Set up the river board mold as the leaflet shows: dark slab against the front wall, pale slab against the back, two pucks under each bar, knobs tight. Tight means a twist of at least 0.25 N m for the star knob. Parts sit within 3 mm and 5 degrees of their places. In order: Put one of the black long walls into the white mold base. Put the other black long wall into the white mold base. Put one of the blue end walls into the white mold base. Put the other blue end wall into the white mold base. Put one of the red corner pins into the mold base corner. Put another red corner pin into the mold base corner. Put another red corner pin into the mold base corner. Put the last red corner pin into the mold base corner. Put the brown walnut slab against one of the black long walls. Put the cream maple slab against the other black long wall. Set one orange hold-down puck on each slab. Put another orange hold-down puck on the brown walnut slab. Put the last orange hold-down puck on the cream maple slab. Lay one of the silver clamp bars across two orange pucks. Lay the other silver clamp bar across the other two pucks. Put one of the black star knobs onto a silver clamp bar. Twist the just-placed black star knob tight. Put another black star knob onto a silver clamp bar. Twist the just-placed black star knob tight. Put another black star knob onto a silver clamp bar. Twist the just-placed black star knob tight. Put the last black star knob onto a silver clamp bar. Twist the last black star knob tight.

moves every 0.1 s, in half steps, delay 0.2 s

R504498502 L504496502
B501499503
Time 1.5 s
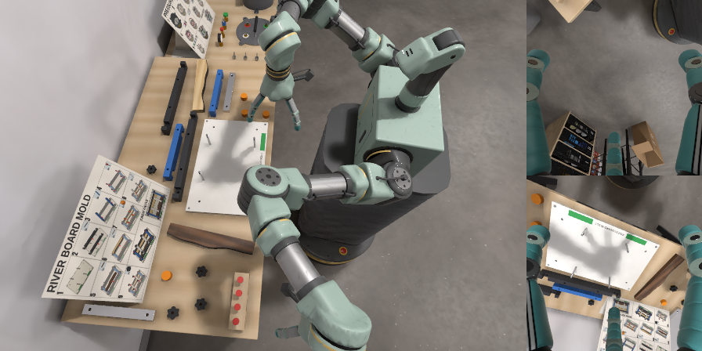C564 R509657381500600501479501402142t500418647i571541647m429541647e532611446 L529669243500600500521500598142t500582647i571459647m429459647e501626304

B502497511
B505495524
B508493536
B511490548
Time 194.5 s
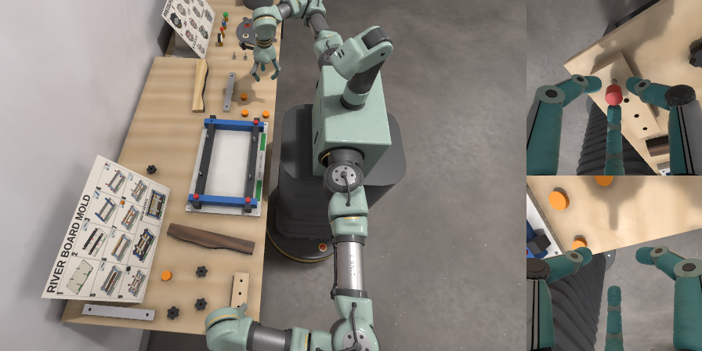C564 R499706471499600499576501565056t500464646i531518647m469518646e544665522 L478728238500600500400500506033t500524647i521487647m479488646e548661232

hold
L504498500t500495500i496502500m503501501
L505498498i496503500m503502501
Lt500495500i496503500m504502500
Lt500495500i495503500m505503500
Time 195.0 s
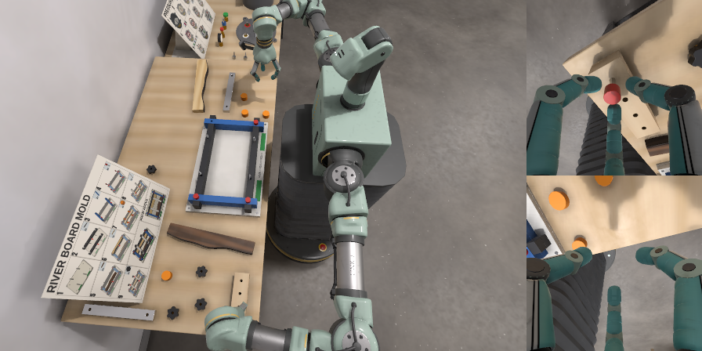C564 R499706471499600499576501565056t500464646i531518647m469518646e544665522 L478728238500600500400500506031t500523647i521488647m479488646e548661232

L503496499t500495500i495503500m505503500
Lt500495500i495503500m505503500
Lt500499499i499501499m501501499
Lt500488493i484509490m516509490
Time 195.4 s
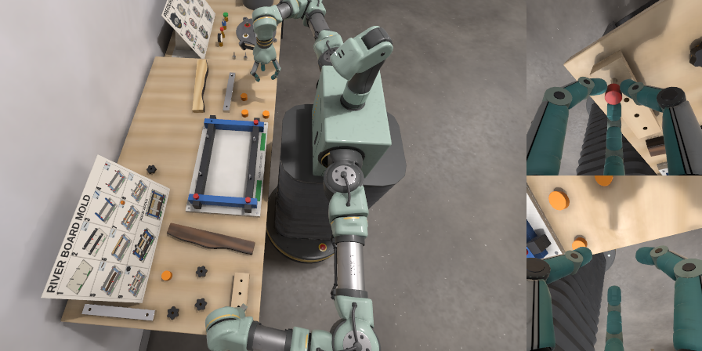C564 R499706471499600499576501565056t500464646i531518647m469518646e544665522 L478728238500600500400500506018t500516647i515491647m484491647e548661232

Lt500477485i471516478m529517478
Lt500470479i464521467m537521467
L502494501t500471480i464520468m536521468
L501490503t500472481i465520469
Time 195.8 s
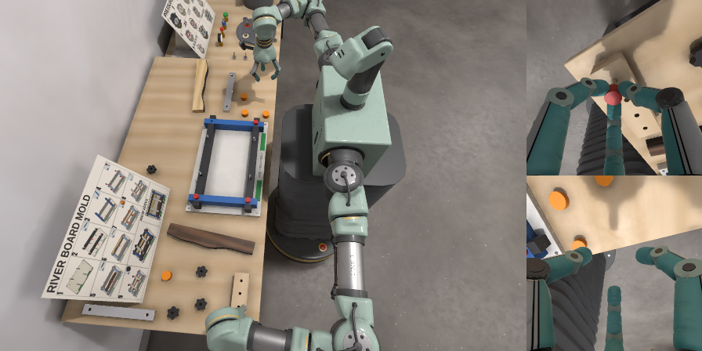C564 R499706471499600499576501565056t500464646i531518647m469518646e544665522 L478728238500600500400500506014t500513646i513493646m486492646e548661232

L501480503
L500470500
L500456500
L500442500
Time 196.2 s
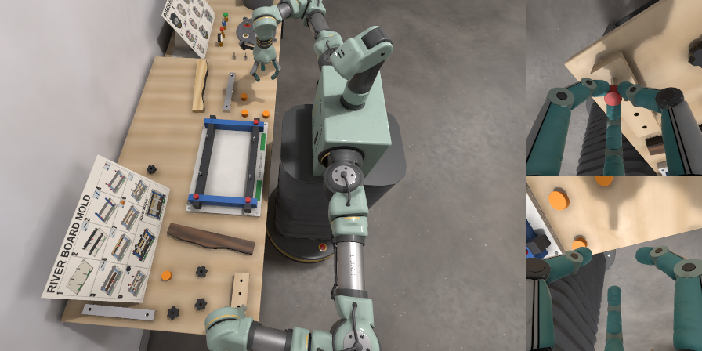C564 R499706471499600499576501565056t500464646i531518647m469518646e544665522 L478728238500600500400500506013t500513645i513493645m487492646e548661232

L502430501
L503420504
L501420519
L495424538
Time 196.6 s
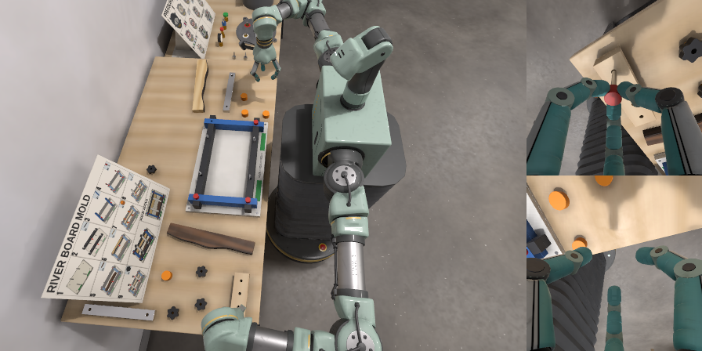C564 R499706470499600499576501565056t500464646i531518647m469518646e544665522 L478719238500600500400500506013t500513645i513493645m487492646e548660232

L489440567
L486456594
L484472616
L482480628
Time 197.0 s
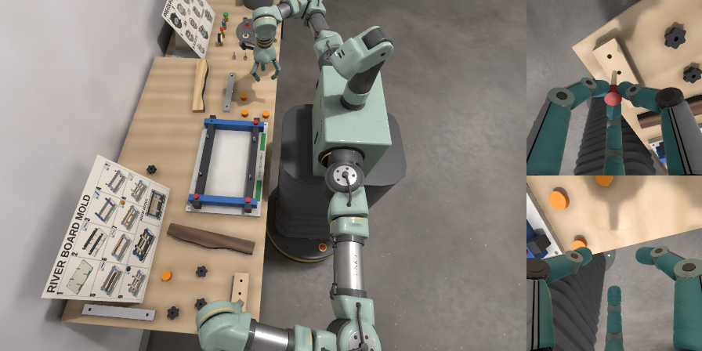C564 R499706470499600500576501565056t500464646i531518647m469518646e544665522 L477707242500600500400500506013t500513645i513493645m487492646e546659233

Re497500501 L480482632e423498513
L479480634i464519469
L480480632
Re497500501 L481484630e403494530
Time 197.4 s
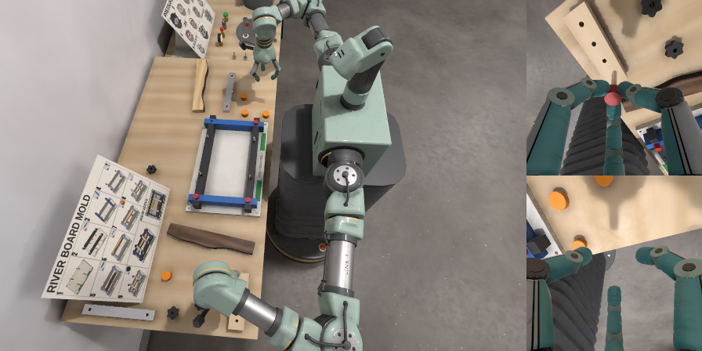C564 R499706471499600499576501565056t500464646i531518647m469518646e544665522 L474703262500600499400500506013t500513645i513493645m487492646e537660234

L482486628
L477486628
L477486628
L475486625
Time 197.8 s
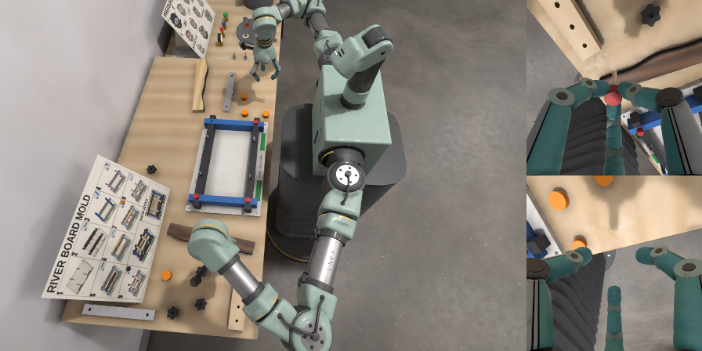C564 R499706471499600500576501565056t500464646i531518647m469518646e545665522 L470701284500600499400500506013t500513645i513493645m487492646e521659238

L476488623
L475490625
L474494626
L473500628
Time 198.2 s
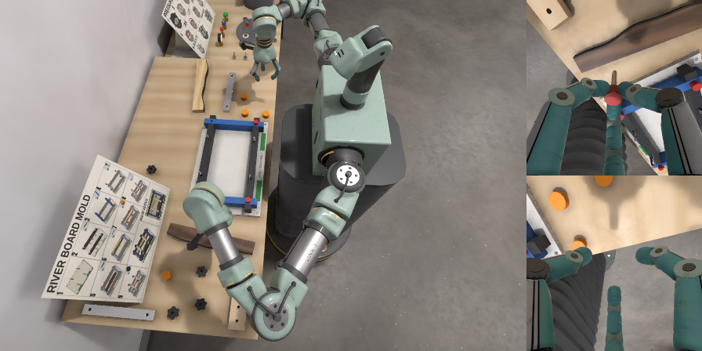C564 R499706471499600499576501565056t500464646i531518647m469518646e545665522 L466699305500600499400500506013t500513645i513493645m487492646e503658248

L475502627
L478502627
L481500626
L481500630
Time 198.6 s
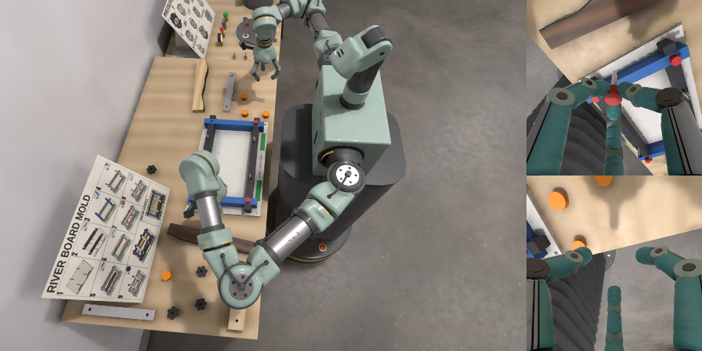C564 R499706471499600499576501565056t500464646i531518647m469518646e545665522 L461699326500600499400500506013t500513645i513493645m487492646e485659263

L480498632
L478496631
L475496627e449502627
L475500627
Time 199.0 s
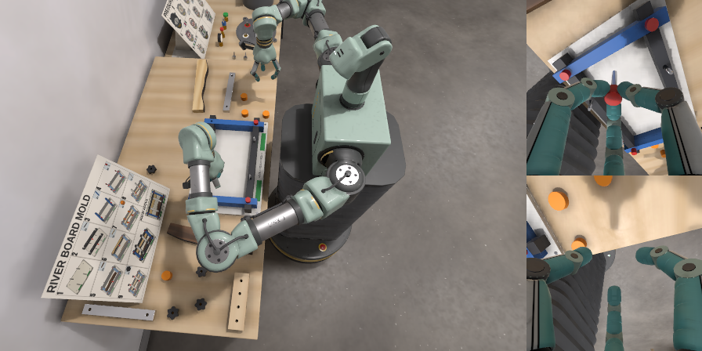C564 R499706471499600499576501565056t500464646i531518647m469518646e545665522 L457699348501600499400501506013t500513645i513493645m487492646e472659282

L477502628t500472482i464518469m535522468
L478502627
L476498626
L475496625
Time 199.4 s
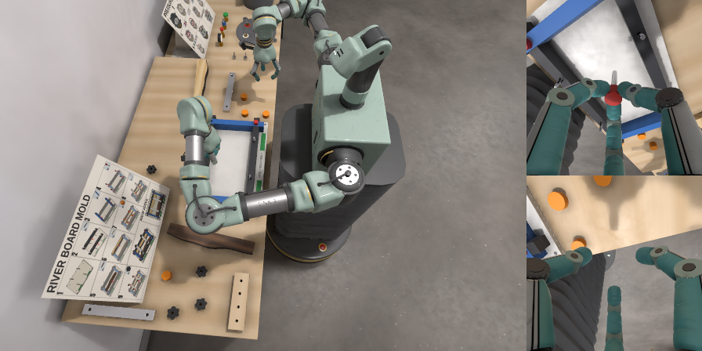C564 R499706471499600499576501565056t500464646i531518647m469518646e545665522 L453699367501600499400501506013t500513645i513493645m487492646e465659303

L474494626
L477494628
L479496629e514492636
L478498627
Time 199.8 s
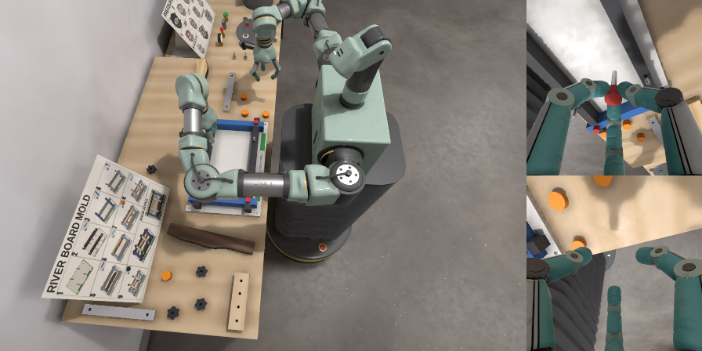C564 R499706471499600499576501565056t500464646i531518647m469518646e545665522 L449700391501600499400501506012t500512645i512493645m486492646e462657324

L479500620
L480500614
L483506600
L487516579
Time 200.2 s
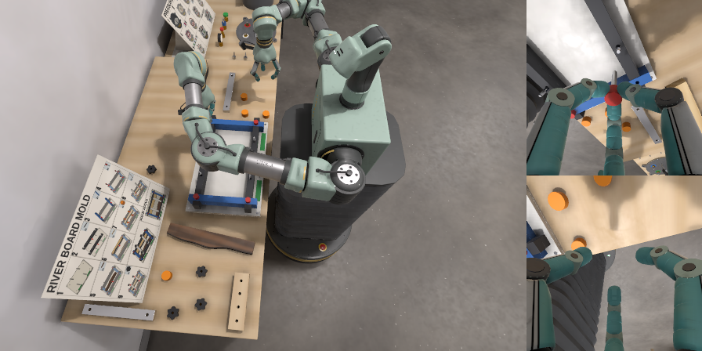C564 R499706471499600499576501565056t500464646i531518647m469518646e544665522 L444700413501600499400501506012t500512645i512493645m486492646e465654347

L492532554
L497544530
L500550513
L504546502
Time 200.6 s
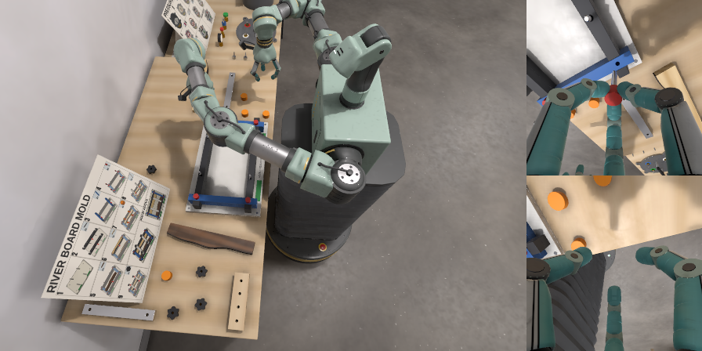C564 R499706471499600499576501565056t500464646i531518647m469518646e544665522 L442702428501600499400501506012t500512645i512493645m486492646e472654365

L503536499
L505524498
L504514497
hold
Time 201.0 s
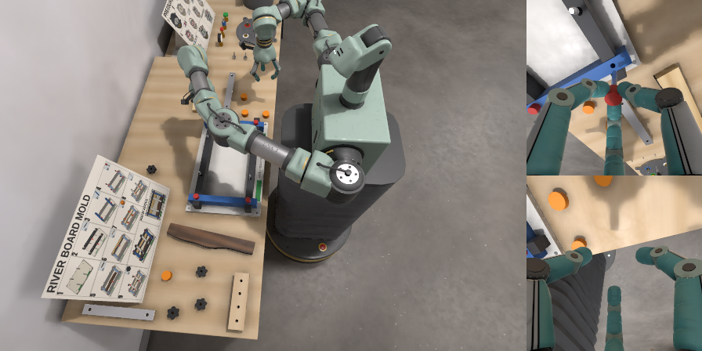C564 R499706471499600499576501565056t500464646i531518647m469518646e544665522 L441710430500600500400500506012t500512645i512493645m486492646e473659366

hold
Lt500473482m536522467
hold
L504496497
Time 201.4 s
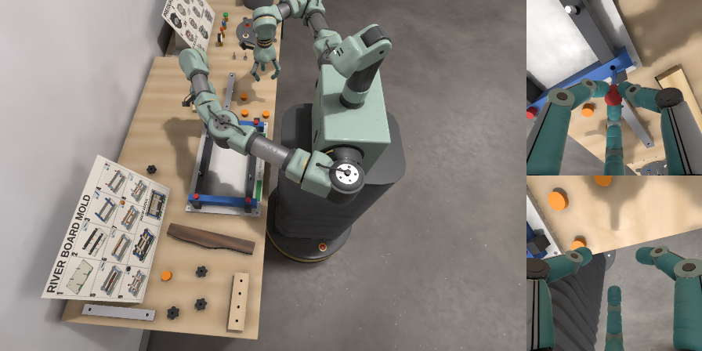C564 R499706471499600499576501565056t500464646i531518647m469518646e544665522 L442713430500600500400500507012t500512645i512493645m486492646e473660366

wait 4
L504496493
hold
hold
L505498496
hold
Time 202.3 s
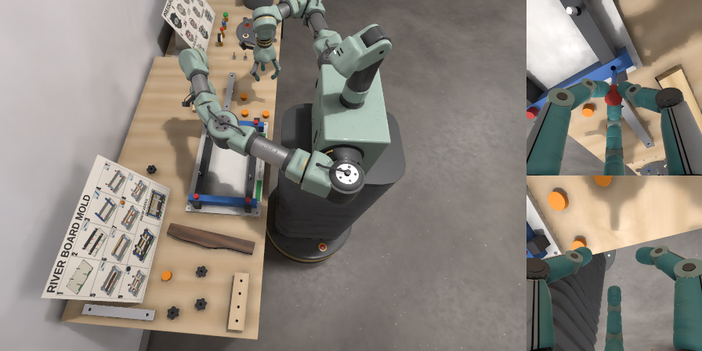C564 R499706471499600499576501565056t500464646i531518647m469518646e544665522 L442712430500600500400500506012t500512645i512493645m486492646e472660366

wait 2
L500500496498500499500
L500502496
L501504494497500496500
L501502494
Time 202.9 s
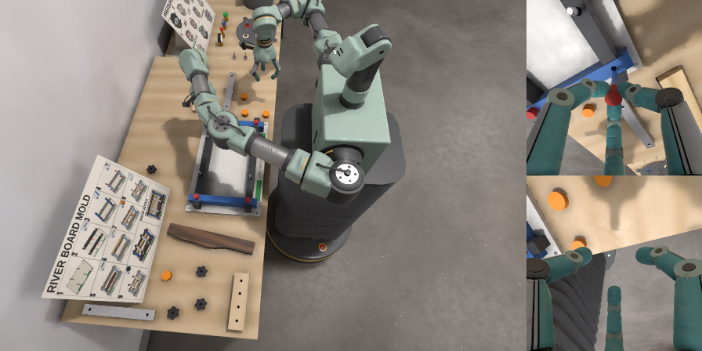C564 R499706471499600499576501565056t500464646i531518647m469518646e544665522 L442713430500600500400500506012t500512645i512493645m486492646e472660366

hold
hold
hold
L504498497
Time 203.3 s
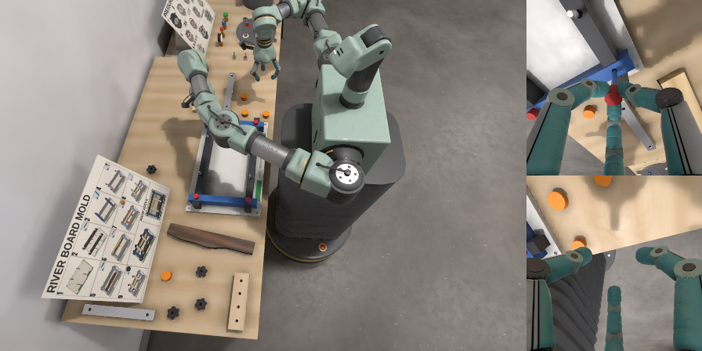C564 R499706471499600499576501565056t500464646i531518647m469518646e544665522 L441713429502600498400502506012t500512645i512493645m486492646e473660367

L505500496
L505504496498500499500
L503506495
L505508496
L505510496
L506512497
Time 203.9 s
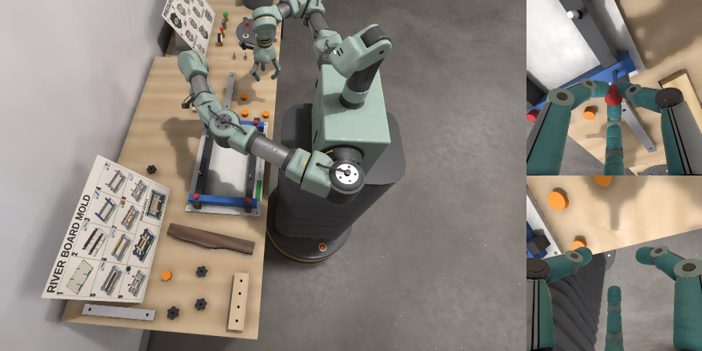C564 R499706471499600499576501565056t500464646i531518647m469518646e544665522 L441715429503600498400503506012t500512645i512493645m486492646e473661367

L505514496
L502498496
L502496496t499474483i465519470m537521467
hold
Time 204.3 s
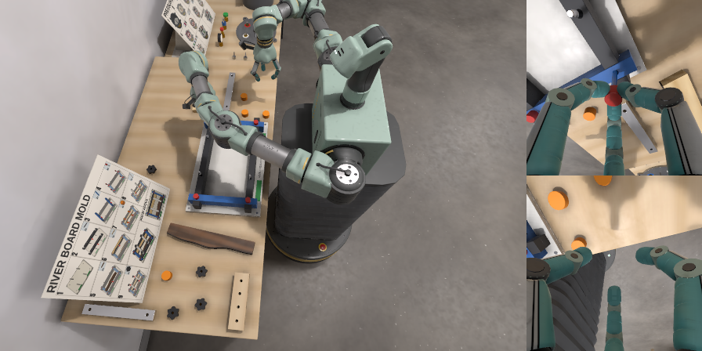C564 R500706471499600499576501565056t500464646i531518647m469518646e544665522 L442715429502600498400502507012t500512645i512493645m486492646e473661367

hold
L505498496
hold
hold
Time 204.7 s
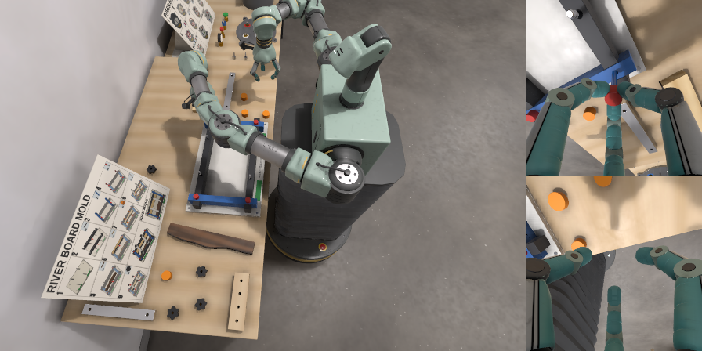C564 R499706471499600499576501565056t500464646i531518647m469518646e544665522 L442715429503600497400503506012t500512645i512493645m486492646e473661367

L505498496502500501500
L502496496504500502500
hold
hold
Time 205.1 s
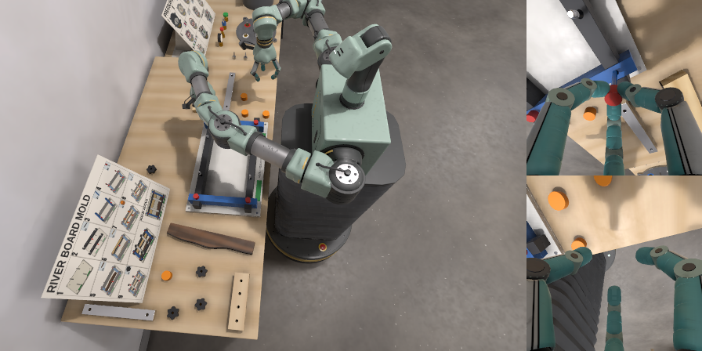C564 R499706471499600499576501565056t500464646i531518647m469518646e544665522 L442715429502600498400502506012t500512645i512493645m486492646e473661367

hold
L505500496
L505502496
L502504496t499474483m537522466
L502506496
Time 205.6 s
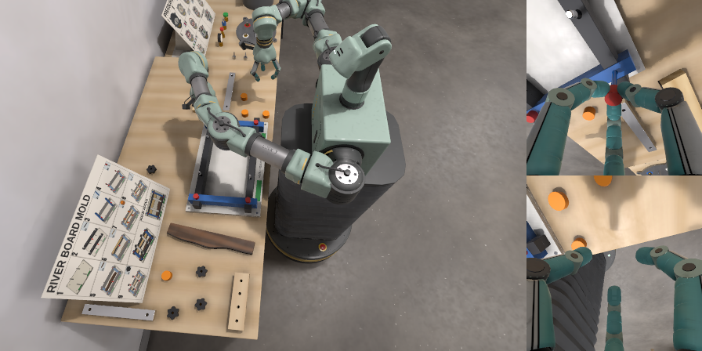C564 R499706471499600499576501565056t500464646i531518647m469518646e544665522 L442715429502600499400502507012t500512645i512493645m486492646e472662366

L501508498
L502510496
L502510496
L503510495
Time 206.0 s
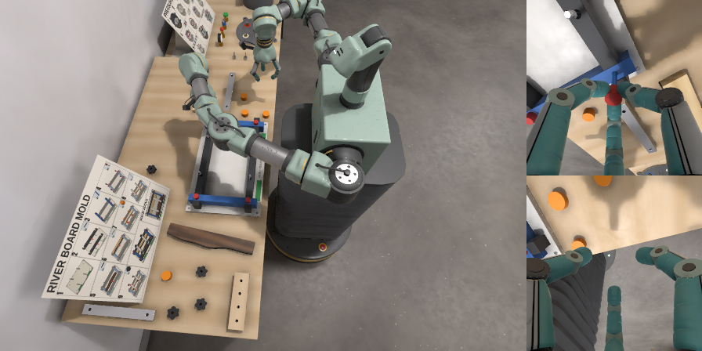C564 R499706471499600499576501565056t500464646i531518647m469518646e544665522 L441716429502600499400502506012t500513645i512493645m486492646e472663366

L502510496
L502510496
L504510497
L505512496
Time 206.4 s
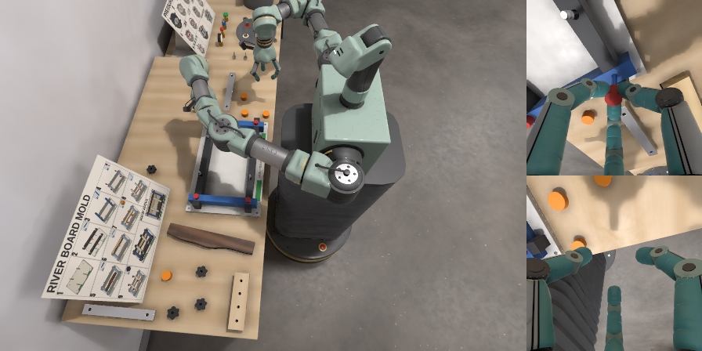C564 R499706471499600499576501565056t500464646i531518647m469518646e544665522 L441718429502600499400502507012t500513645i512493645m486492646e472664366

L505514496
L503514495
L500514496
L500512496
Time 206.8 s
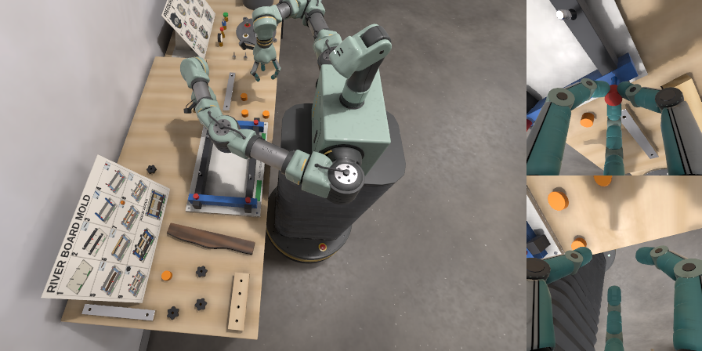C564 R499706471499600499576501565056t500464646i531518647m469518646e544665522 L441720429502600499400502506012t500513645i512493645m486492646e472666365

L502512496
L502512496
L504512497t499474483i465518470
L504512497t499474483
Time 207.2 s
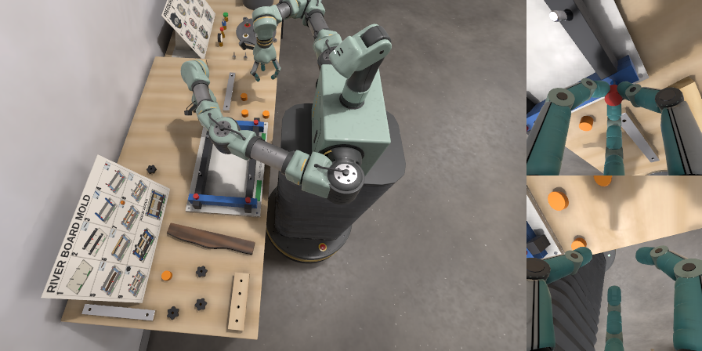C564 R499706471499600499576501565056t500464646i531518647m469518646e544665522 L441723429502600499400502506012t500513645i512493645m486492646e472667365

L504512497t499474483
L504510497t499474483
L504508497t499474483
L505506496t499474483
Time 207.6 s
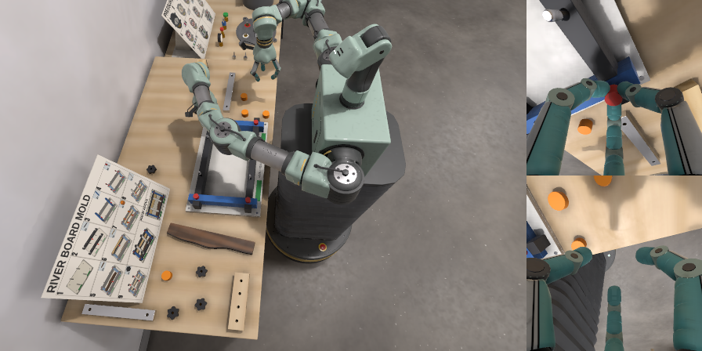C564 R499706471499600499576501565056t500464646i531518647m469518646e544665522 L441726429502600499400502506012t500513645i512493645m486492646e473669366

L504506497t499474483
L504504497t499474483m537521465
Lt499474483
Lt499474483
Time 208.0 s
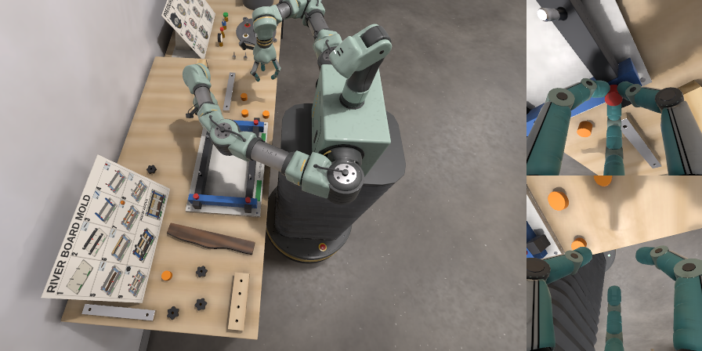C564 R499706471499600499576501565056t500464646i531518647m469518646e544665522 L441727429502600499400502507012t500513645i512493645m486492646e473670366

Lt499474483
Lt499474483
Lt499474483
Lt499482490i475513483m527516480
Lt500496498i493503497m507504497
Lt500501500i501500500m499500500
Lt500502500i502499500m498499500
L502498496t500503499i502498499m498498499
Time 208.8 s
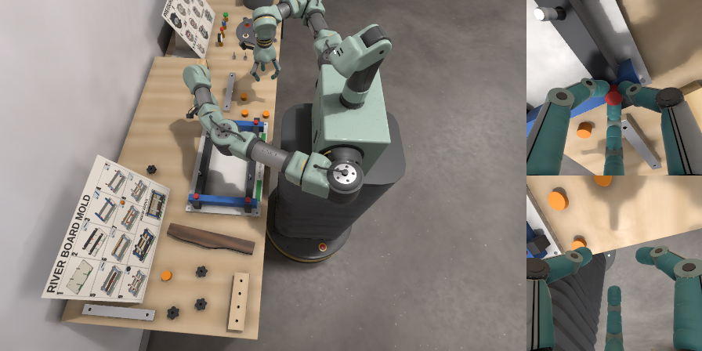C564 R499706471499600499576501565056t500464646i531518647m469518646e544665522 L441728429502600499400502506014t500513646i513493646m486492646e473670366

Lt500505500i504497500m496498500
Lt500507500i505497500m495497500
Lt500506501m496498501
Lt500505501i503499501
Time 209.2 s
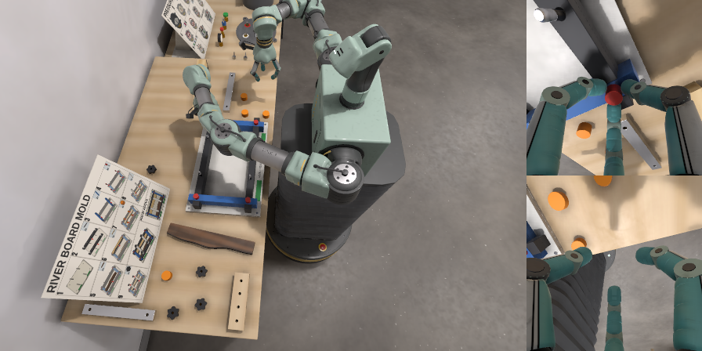C564 R499706471499600499576501565056t500464646i531518647m469518646e544665522 L441728429502600499400502506021t500518645i516491646m483490646e473670366

Lt500504501
Lt500503501
L504496497m499499501
Lt500502501
Lm499499500
hold
Lm499500500
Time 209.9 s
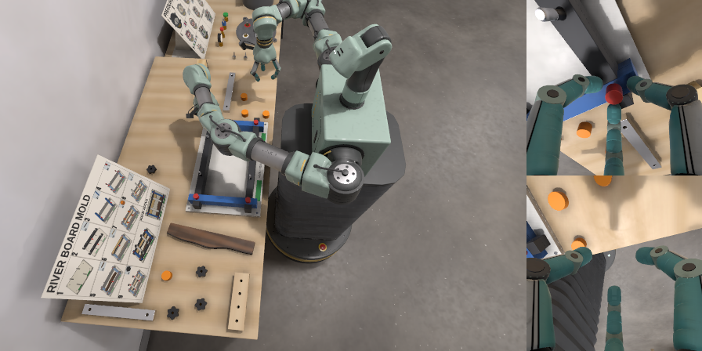C564 R499706471499600499576501565056t500464646i531518647m469518646e544665522 L441728429502600499400502506032t500525647i521488647m479488647e473670366

Lt500500501m500501500
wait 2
L503494495
L503486495
L503472495t500499499
L504458497
L502442496
L504432493t500501500i501499500m499499500
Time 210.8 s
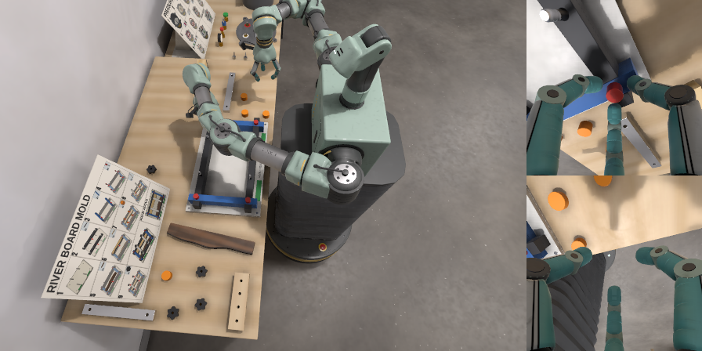C564 R499706471499600499576501565056t500464646i531518647m469518646e544665522 L441727429502600499400502506033t500525648i521488647m479488647e473669365

L505430478500494500500t500502500i502499500
L506436455500486500500
L508454425500476500500t500504500i504498500m496498500
Re502502501 L509474398501466498500t500501500i501499500m499499500e460510393
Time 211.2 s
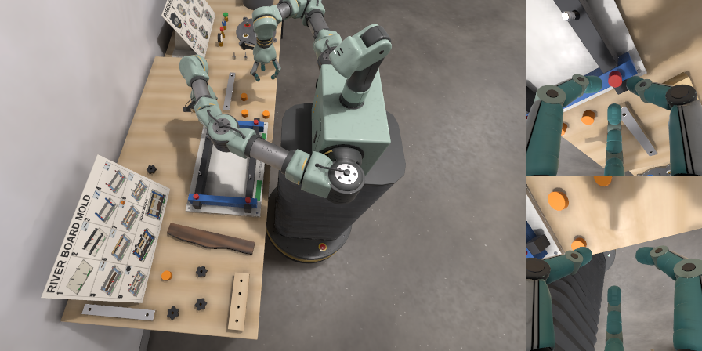C564 R499706471499600499576501565056t500464646i531518647m469518646e544665522 L442717428502600499400502506034t500525647i521488647m478488647e472662364

L510488379500462500500t500506500i505497500m495497500
L509496371500458500500t500501500i501499500m499499500
L509498371500458500500t500507500i507496500m493496500
L511502372500458500500t500501500i501499500m499499500
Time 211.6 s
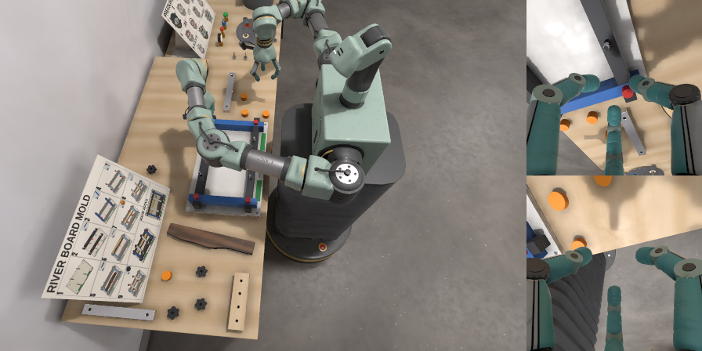C564 R499706471499600499576501565056t500464646i531518647m469518646e544665522 L442711414502600500401502489040t500529647i524486647m476486647e465662348

L513502373498458499500t500508500i507496500m493496500
L516502372498458499500t500501500i501499500m499499500
L517498371498458499500t500508500i508496500m492496500
L517498371500458500500t500501500i501499500m499499500
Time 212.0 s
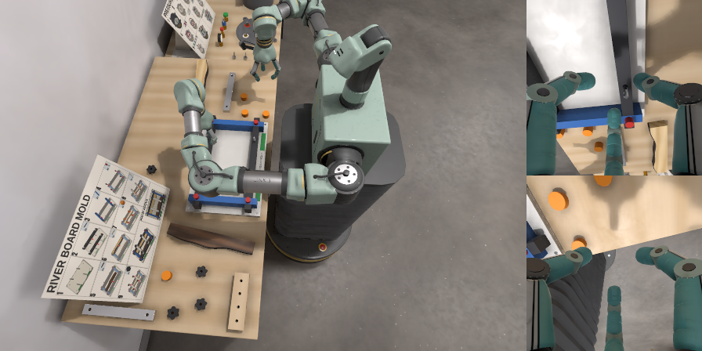C564 R499706471499600499576501565056t500464646i531518647m469518646e545665522 L444711393501600500406501466051t500534647i529483647m471483647e462666326

L515498370500460500500t500508500i508496500m492496500
L514500367501460498500t500501500i501499500m499499500
L510500370500458500500t500509500i508495500m492496500
L508500373498458499500t500501500i501499500m499499500e539500392
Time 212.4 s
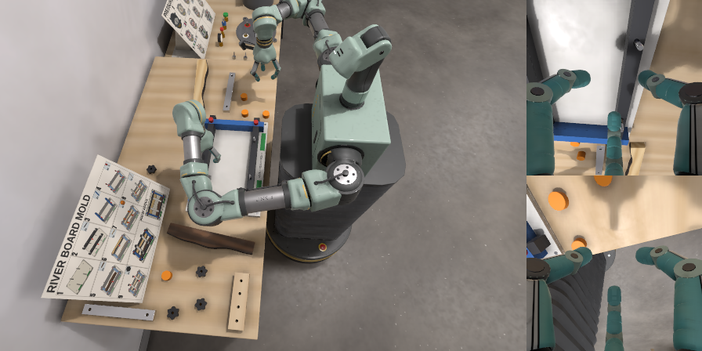C564 R499706471499600499576501565056t500464646i531518647m469518646e545665522 L446712372501600500417501444063t500539647i534480647m466480647e464668305

L508502378498458499500t500508500i507496500m493496500
L507500377498458499500t500501500i501499500m499499500
L509502376500458500500t500509500i508495500m492495500
L510500374500458500500t500501500i502499500m498499500
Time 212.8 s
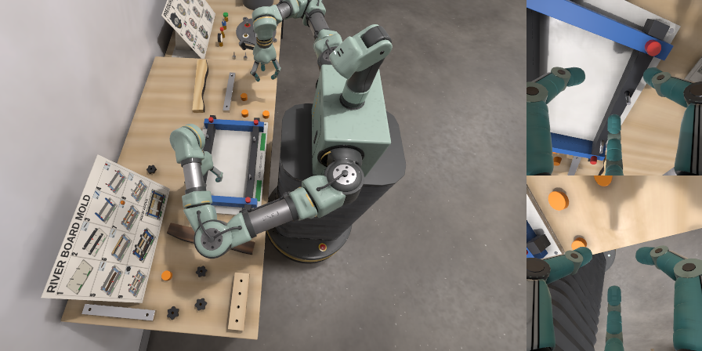C564 R499706471499600499576501565056t500464646i531518647m469518646e545664522 L447712351501600500433501426075t500545647i539477647m461478647e471669286

L510500374500460500500t500509500i508496500m492495500
L509500371500460500500t500502499i502499499m498499499
L511506377500458500500t500510499i508495499m492495499
L512512384500458500500i507496500m493496500
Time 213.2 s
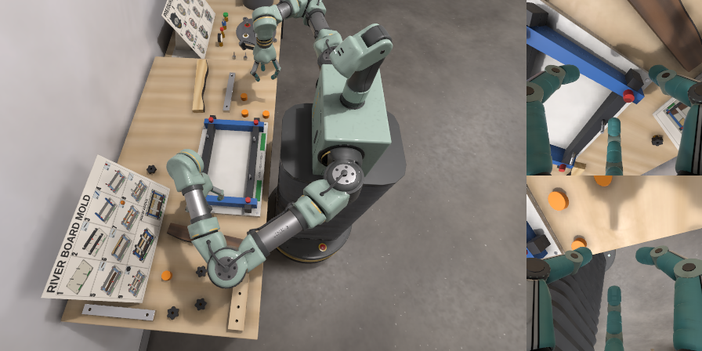C564 R499706471499600499576501565056t500464646i531518647m469518646e545664522 L448712330501600501452501412087t500552647i545474647m455474647e481670270

L511532406498466499500t500506500
L505554430
L504578459497490501500
L500594482
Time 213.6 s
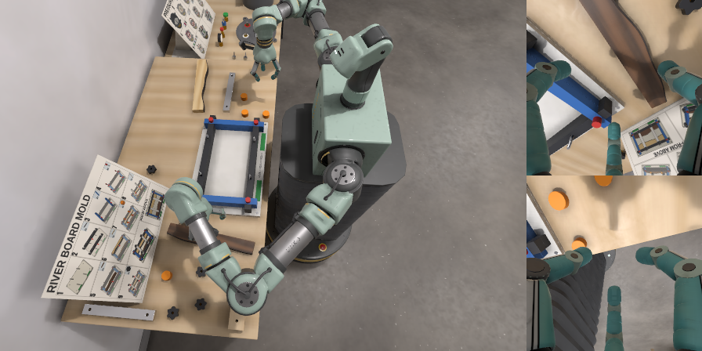C564 R499706471499600499576501565056t500464646i531518647m469518646e545664522 L449714313500600501472501404105t500561646i552470647m448470647e492671257

L503596495
L504588502500500500500
L505572503
L504558502
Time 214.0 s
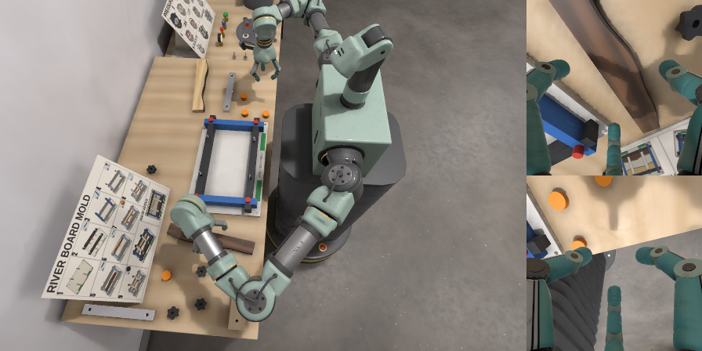C564 R499706471499600499576501565056t500464646i531518647m469518646e545664522 L450727306500600500478500402107t500562646i553469647m447469647e497678254

L504542500
L503528499
L501514498
hold
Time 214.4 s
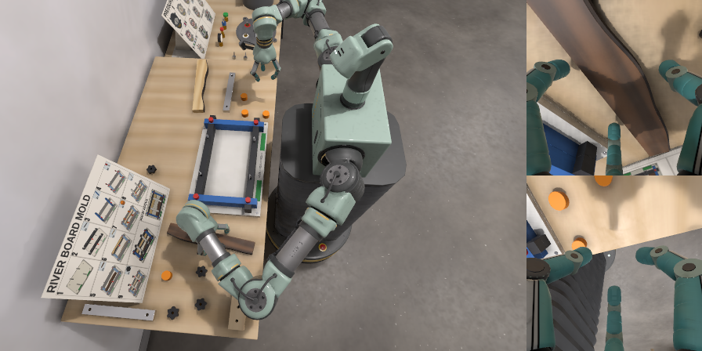C564 R499706471499600499576501565056t500464646i531518647m469518646e545664522 L450740306501600500478500402107t500562646i553469647m447469647e498684255

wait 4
L502498501
L501498503
hold
hold
